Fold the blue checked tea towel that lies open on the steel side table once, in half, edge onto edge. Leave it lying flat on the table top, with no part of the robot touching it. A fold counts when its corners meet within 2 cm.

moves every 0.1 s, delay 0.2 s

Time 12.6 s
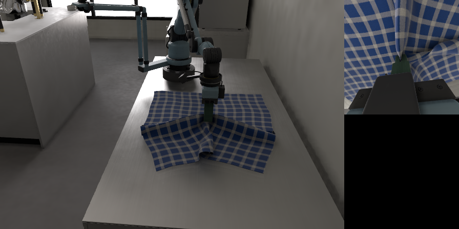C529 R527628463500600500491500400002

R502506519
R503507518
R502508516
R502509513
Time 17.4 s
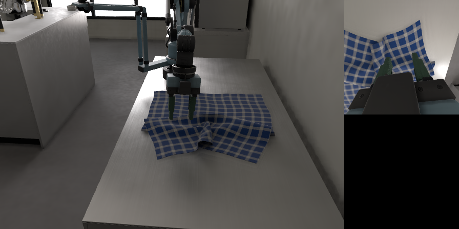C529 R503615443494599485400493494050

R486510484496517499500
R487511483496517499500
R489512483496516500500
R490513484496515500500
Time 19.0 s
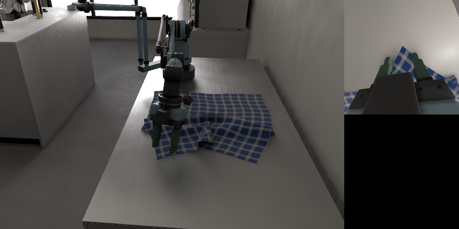C529 R491632427488597477412500547050

R496509501
R497509500
R499508500
R500505500
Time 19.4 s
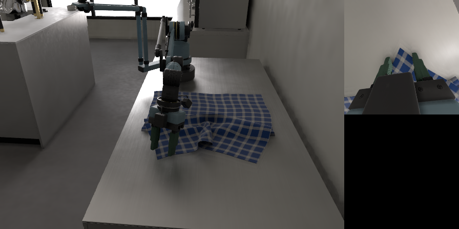C529 R490635427487597478413500550050

R500503500
hold
hold
R500503500500500500490
R500503500500500500490
R500503500500500500490
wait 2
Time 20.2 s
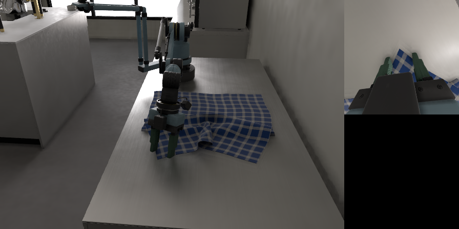C529 R490636427487597478413500550050

R501503500500500500503
R501503500500500500494
hold
R500502500
R500502500500500500490
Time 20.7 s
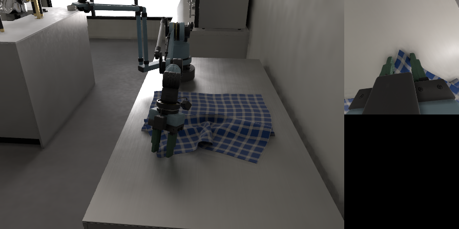C529 R490636427487597478413500550041

hold
hold
R500502500500500500494
hold
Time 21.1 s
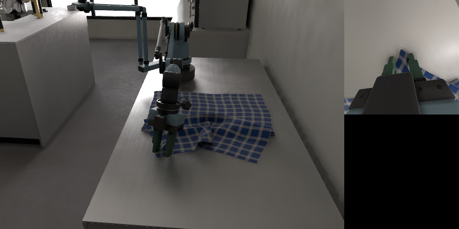C529 R490636427487597478413500550033

hold
hold
R501502500500500500492
hold
hold
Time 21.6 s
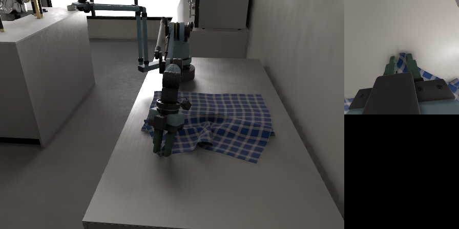C529 R490636427487597478413500550021

hold
R501502500500500500493
hold
hold
hold
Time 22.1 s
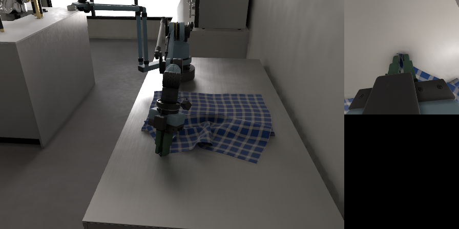C529 R490636427487597478413500550013

R501502500500500500495
hold
R501502500500500500503
hold
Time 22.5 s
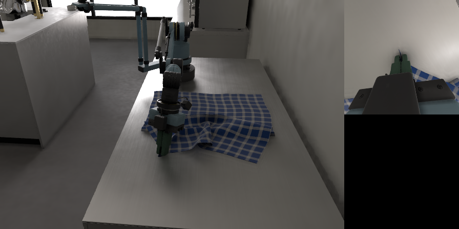C529 R490636427487597478413500550006

R501502500500500500495
hold
hold
hold
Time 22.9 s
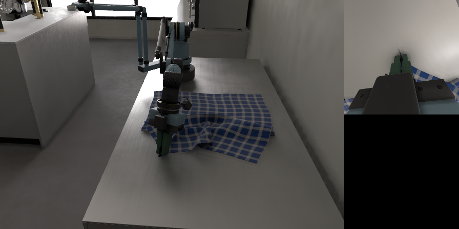C529 R490636428487597478414500550007

hold
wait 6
R499497500
R498490501499501499500
R496482502498502499500
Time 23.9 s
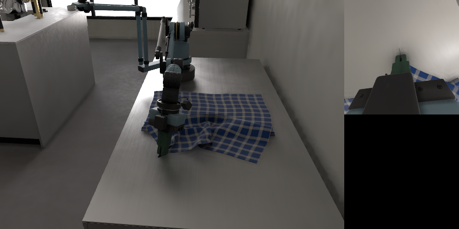C529 R490636428487597478414500550002

R495475503498503499500
R494468505497504498500
R493464507497507497500
R490461508497509496500
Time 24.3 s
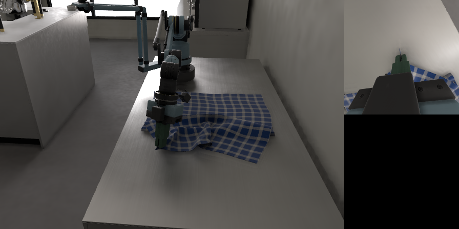C529 R488628428487596476415502553002

R489459508497511495500
R489459509498513494500
R490460511498514494500
R490461513499515494500
